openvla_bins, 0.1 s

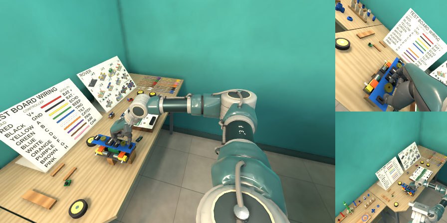R -198 136 654, 2 80 60, -99 -8 13, 17, tips 15 24 124, 15 70 125, 6 42 71, -10 40 64, -21 39 58. Base. Head -53 37. Camera 1382, 0 -80 -60

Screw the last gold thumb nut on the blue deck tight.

128 128 128 129 103 110 47 128 128 128 128 128 128 128 128 128 128 128 128 128 128 128 128 128 128 128 128
